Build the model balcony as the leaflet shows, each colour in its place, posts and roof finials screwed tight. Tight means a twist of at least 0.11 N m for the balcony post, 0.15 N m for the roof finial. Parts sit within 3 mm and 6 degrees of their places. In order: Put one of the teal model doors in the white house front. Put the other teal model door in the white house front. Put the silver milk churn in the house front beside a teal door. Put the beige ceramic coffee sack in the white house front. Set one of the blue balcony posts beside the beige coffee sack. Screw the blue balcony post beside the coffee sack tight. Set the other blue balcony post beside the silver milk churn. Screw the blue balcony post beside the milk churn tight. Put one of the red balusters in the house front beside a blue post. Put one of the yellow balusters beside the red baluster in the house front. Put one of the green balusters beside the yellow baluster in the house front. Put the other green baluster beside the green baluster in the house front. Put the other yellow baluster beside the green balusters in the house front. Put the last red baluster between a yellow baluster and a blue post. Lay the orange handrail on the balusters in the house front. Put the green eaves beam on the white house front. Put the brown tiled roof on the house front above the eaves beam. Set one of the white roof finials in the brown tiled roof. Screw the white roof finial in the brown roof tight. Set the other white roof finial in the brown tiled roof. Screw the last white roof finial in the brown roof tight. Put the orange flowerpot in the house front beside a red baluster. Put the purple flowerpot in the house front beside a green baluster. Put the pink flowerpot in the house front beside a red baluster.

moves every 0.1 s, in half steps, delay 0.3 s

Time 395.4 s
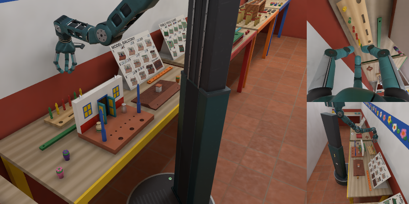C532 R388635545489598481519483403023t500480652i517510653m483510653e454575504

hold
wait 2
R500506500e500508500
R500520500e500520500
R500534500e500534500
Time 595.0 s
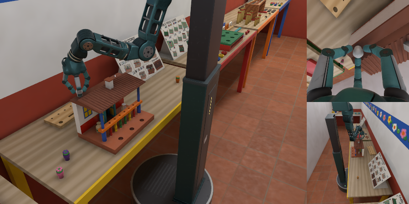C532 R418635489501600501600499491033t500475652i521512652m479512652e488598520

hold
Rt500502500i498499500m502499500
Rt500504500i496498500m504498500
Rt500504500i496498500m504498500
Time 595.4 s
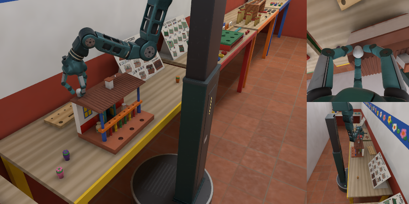C532 R418635489500600501599500516033t500475652i521512652m479512652e490599522

Rt500504500i496497500m504497500
Rt500504500i500500499m504497500
Rt500501500i498499499m502499499
Rt500504498i493496497m506497497
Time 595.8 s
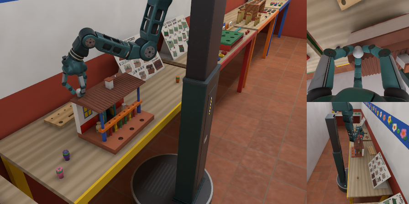C532 R418635489500600501599500516026t500479652i519511653m482511653e490599522

Rt500505497i490494496m508495495
R500500500500504500500
R500500500500518500500
R500500500500534500500i492495497m507496497
R500500500500550500500
R500500500500560500500
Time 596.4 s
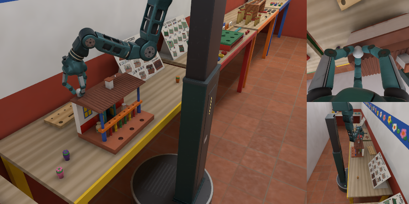C532 R418635489500600501599500515023t500480652i518510652m483510652e490599522

R500500500500566500500
R500500502500568500500
R502500500500566500500
R502500500500566500500t500506498i491495496m509495496
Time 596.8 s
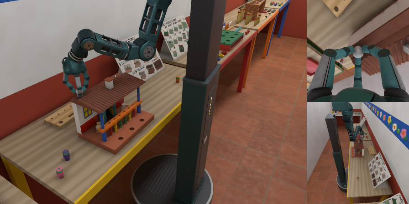C532 R418635489501600501598500480023t500480652i518510652m483510652e488598519

R500500500500568500500t500505498i493496496m508496496
R500500500500566498500t500506498i492495496
R500500500500556498500m509495496
R500500500502542500500t500504498i494496497m506496497
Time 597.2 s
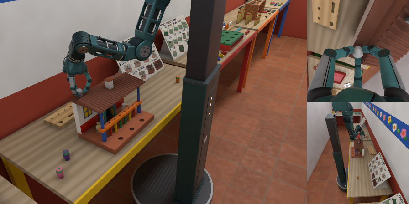C532 R418635490500600500576500435023t500480652i517510652m483510652e483596514

R500500500502522500500t500501499i498499499m502499499
R500500498500508500500t500499500i501500500m499500500
Rt500499500m499501500
R502500500t500498500i501501500m498501500
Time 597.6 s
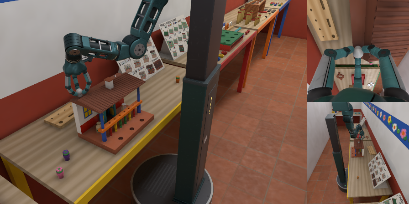C532 R418635490500600500542500409023t500480652i518510652m483510652e478592510

Rt500498500i502501500m498501500
R500500500t500498500
Rm498501500
R500500500500496500500
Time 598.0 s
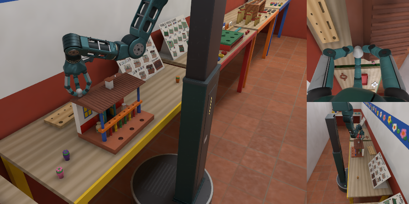C532 R418635490500600500539500408027t500478652i519511652m481511652e477592510

R500500500500478500500t500499500
R502500500500458500500
R502500502500438500500i501500500
R500500502500424500500
R500498500500418500500
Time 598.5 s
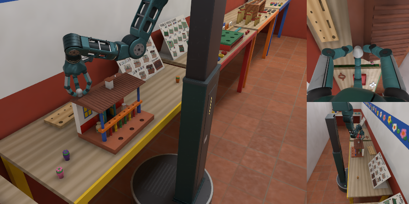C532 R418635489501600500545500411031t500476652i521512652m479512652e478592511

R500498500498416500500
R500500502498416500500
R500500502500420502500
R500500500500432502500
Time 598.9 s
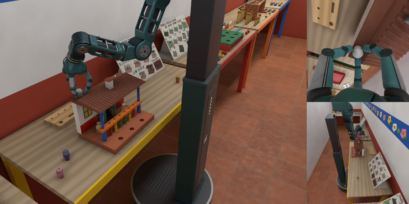C532 R418635489501600501585499447032t500475652i521512653m479512652e484596515

R500500500500446500500
R500500500500470500500
hold
hold
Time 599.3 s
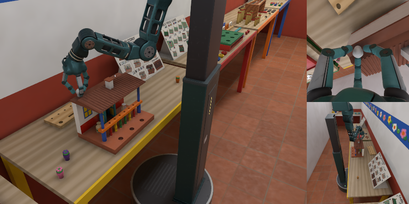C532 R418635489500600501600500502032t500475652i521512653m479512652e489599521

Rt500502500i497499500m502499500
Rt500504500i496497500m504498500
hold
Rt500504500i495497500m504498500
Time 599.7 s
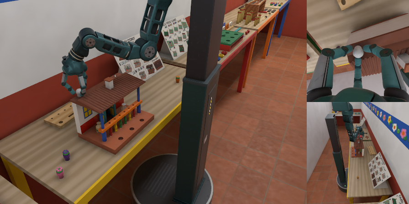C532 R418635489500600501599500516032t500475652i521512653m479512652e490599522

Rt500499500i500500499m504498500
Rt500501500i497498499m502499500
Rt500504498i493496496m505497497
Rt500507498i490494496m508496496
R498500500500502500500i491495496
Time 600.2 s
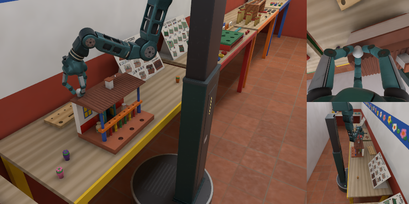C532 R418635489500600501599500515026t500478652i519511653m483510653e490599522

R500500500500516500500t500505498
R500500500500534500500
R500500500500550500500
R500500500500562500500
R500500500500566500500
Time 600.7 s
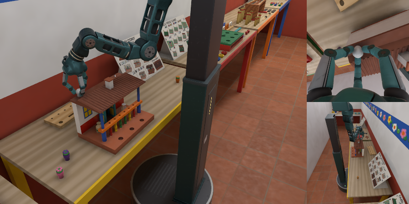C532 R418635489500600501600500507023t500479652i518510652m483510652e490599522

R500498500500568500500
R500498500500568500500
R500500500500568500500
R500500500500566500500
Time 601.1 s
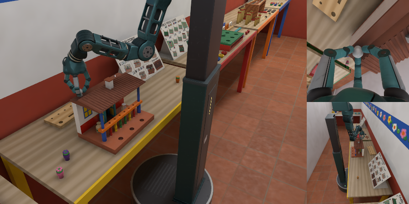C532 R418635489501600500595500468023t500479652i518510652m483510652e487598518

R502500500500564498500
R502500500500556498500
R502500502502544500500
R502500502502522500500
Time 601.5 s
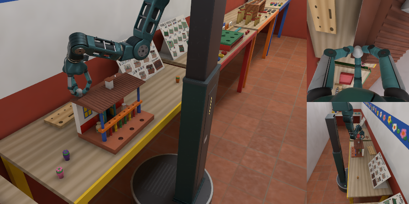C532 R418635489500600500562500422023t500479652i517510652m483510652e482595513

R502500500500506498500
Ri492496497
Rt500506497i492496496
Rt500505498i493497497m506496497
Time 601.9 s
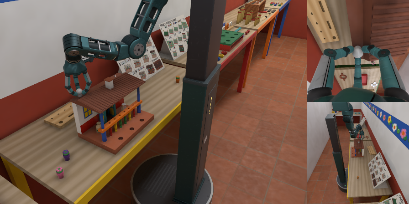C532 R418635489500600500539500408023t500479652i517510652m483510652e478592510

Rt500502499i498499499m502499499
Rt500499500i501500500m499500500
Rt500498500i501501500m499501500
Rt500498500i502501500m498501500
Rt500498500i502501500m498501500
Ri502501500
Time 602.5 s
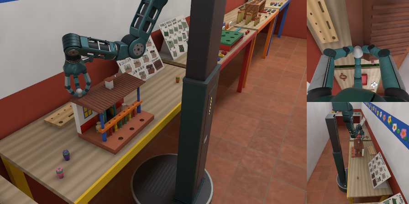C532 R418635489501600500539499408024t500479652i518510652m483510652e477592510

Ri502501500m498501500
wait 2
R498498502500498500500
R498498502500480500500
R500500500500458500500
R502500498500436502500
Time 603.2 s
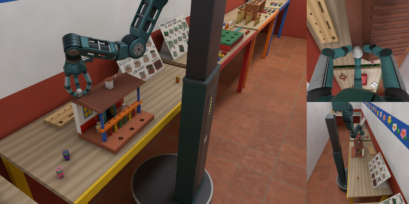C532 R418635489501600500539499408032t500476652i521512652m479512653e477592510

R500500500500424502500
R500500502500418500500
R500500502498418500500
R500500502498416500500
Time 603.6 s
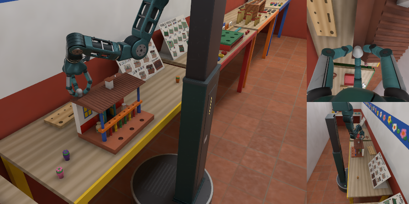C532 R418635489501600500564500423032t500476652i521512652m479512653e481594513

R498500502500420500500
R498500502500432502500
R500500500498448502500
R500500500500470500500
